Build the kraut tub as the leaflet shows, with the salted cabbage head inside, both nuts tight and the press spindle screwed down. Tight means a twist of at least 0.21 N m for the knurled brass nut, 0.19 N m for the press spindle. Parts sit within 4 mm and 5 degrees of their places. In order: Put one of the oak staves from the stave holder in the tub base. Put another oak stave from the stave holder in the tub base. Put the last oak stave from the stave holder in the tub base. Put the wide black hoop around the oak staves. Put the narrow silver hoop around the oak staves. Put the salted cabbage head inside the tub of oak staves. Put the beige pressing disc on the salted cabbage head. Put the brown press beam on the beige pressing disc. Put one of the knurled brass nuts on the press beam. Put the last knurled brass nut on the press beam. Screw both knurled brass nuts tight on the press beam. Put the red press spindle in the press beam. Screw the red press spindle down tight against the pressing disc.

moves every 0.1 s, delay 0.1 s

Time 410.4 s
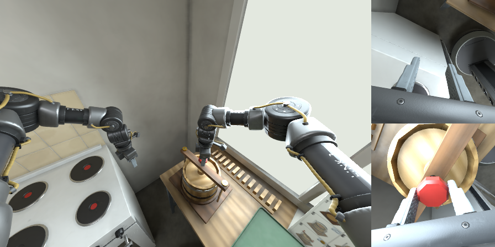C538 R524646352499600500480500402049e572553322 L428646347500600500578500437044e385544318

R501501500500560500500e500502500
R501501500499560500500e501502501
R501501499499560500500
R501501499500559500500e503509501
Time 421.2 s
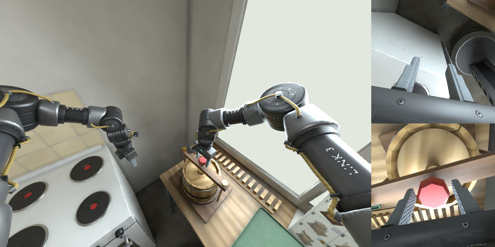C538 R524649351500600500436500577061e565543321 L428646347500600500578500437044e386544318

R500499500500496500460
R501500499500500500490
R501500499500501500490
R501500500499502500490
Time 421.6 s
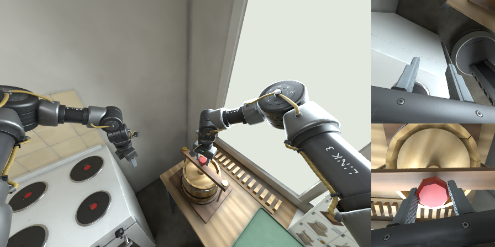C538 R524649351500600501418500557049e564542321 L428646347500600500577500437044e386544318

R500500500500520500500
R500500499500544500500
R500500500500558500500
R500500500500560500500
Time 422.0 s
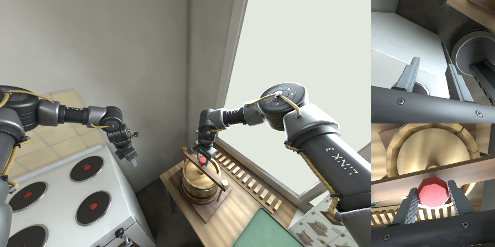C538 R524649352500600501440500580049e566544321 L428646347500600500577500437044e386544318

R500500500500560500500
R500500500500560500500
R500500500500560501500
R500500500500560501500
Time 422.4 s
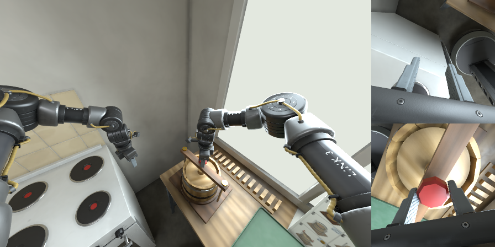C538 R524649352501600500524500597049e569551322 L428646347500600500577500437044e386543318

R500500499500560500500e504511501
R500500499500561500500e502506501
R500500499500561500500e501501501
R500500499500561500500e501502501
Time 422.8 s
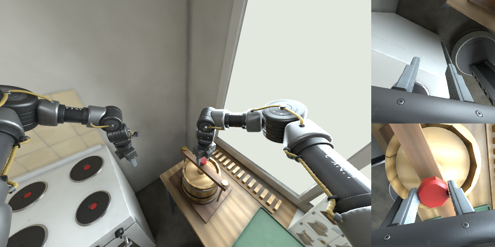C538 R524649351500600500591500542049e571556322 L428646347500600500577500437044e386543318

R500500499500561500500e500500501
R500500499500560500500e500499501
R500500499500560500500e500499501
R500500499500560500500e501500501
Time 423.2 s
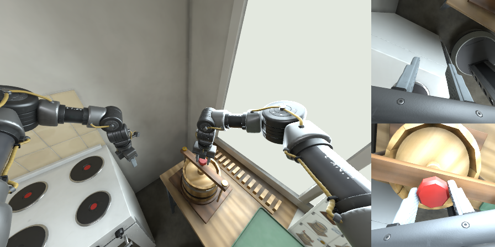C538 R524650351500600500590500456049e571556322 L428646347500600500578500437044e386543318

R500500499500561500500e501501501
R500500499500560500500e501501501
R500500500500560500500e500499501
R500500500500561500500e501503500
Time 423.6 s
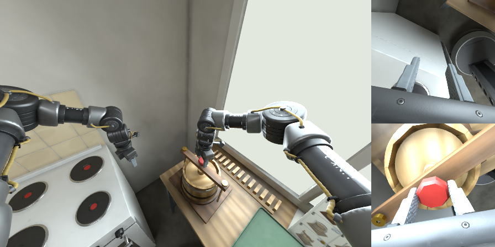C538 R524650351500600500522500402049e571557322 L428646347500600500578500437044e386544318

R500500500500560500500e501501501
R500500500500561500500e500500501
R500500500500561500500e500500501
R500500500500560500500
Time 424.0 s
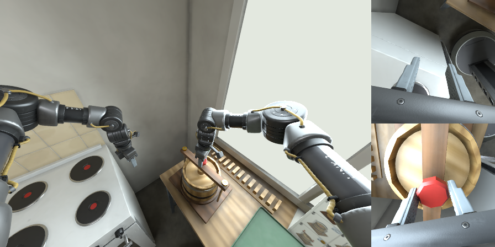C538 R524650352500600500437500422049e571557322 L428646347500600500577500437044e386543318

R500500499500561500500e502506500
R500500499500558500500e501503500
R500500499500540500500
R500500499500517500500
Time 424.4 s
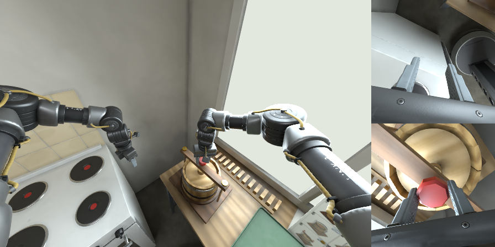C538 R524650351500600500400500499049e572559322 L428646347500600500577500437044e386543318

hold
hold
R500500499500500500514
R500500499500500500512
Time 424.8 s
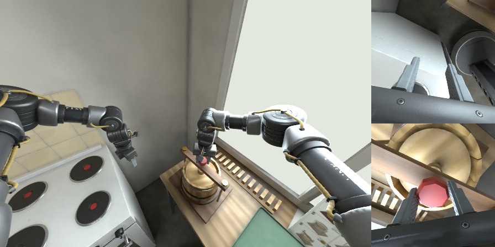C538 R524650351500600500401500514049e572559322 L428646347500600500577500437044e386543318

hold
R500499500
R500499500500498500500
R500500501500480500500
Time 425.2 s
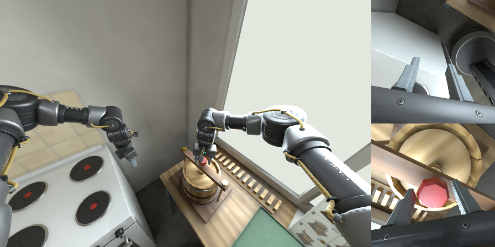C538 R524650351500600500401500513061e572559322 L428646347500600500578500437044e386543318

R501500501500456500500e497488501
R501500500500443500500
R500499499500439500500
R500500499500439500500e493483500
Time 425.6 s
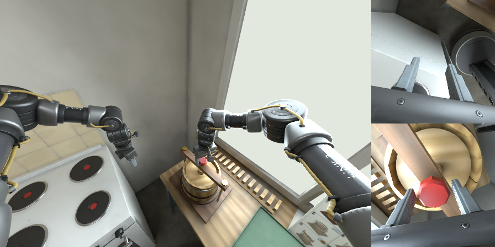C538 R524650352500600500413500452061e571555322 L428646347500600500577500437044e386543318

R500499500500440500500
R500500500500440500500
R500500500500439500500
R500500500500440500500
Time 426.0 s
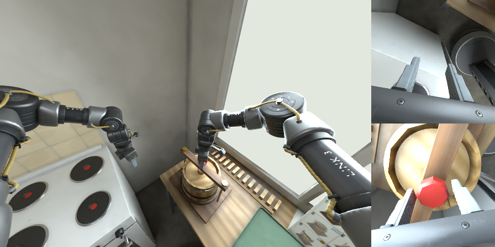C538 R524651352500600500484500401061e568550322 L428646347500600500578500437044e386544318

R500499500500440500500e495491499
R500499500500440500500e499496499
R500500500500439500500e501500500
R500500499500439500500e502501500
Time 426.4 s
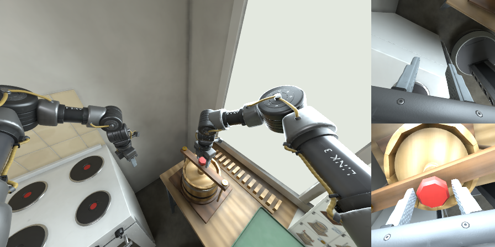C538 R524650352500600499566499425061e566545321 L428645347500600500577500437044e386543318

R500500500500440500500e501499500
R501501500500440500500e501500500
R500499500500440500500e501499500
R500500499500439500500e500499500
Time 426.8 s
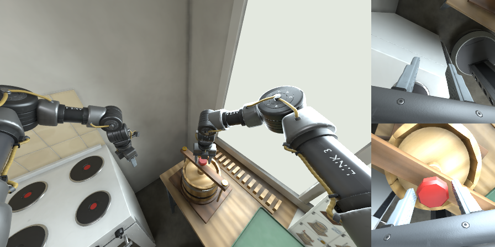C538 R524650352500600500600500505061e566546321 L428646347500600500578500437044e386543318

R500500500500440500500e499499500
R500500500500440500500e501500500
R500500500500439501500e502501500
R500500500500440501500e501500500
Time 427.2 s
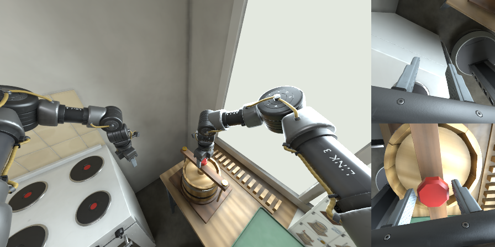C538 R524650351500600500559500581061e565546321 L428646347500600500577500437044e386543318

R500500500500440500500e500499500
R500500500500439500500e500500500
R500500500500439500500e500500500
R500500500500439500500e499499500
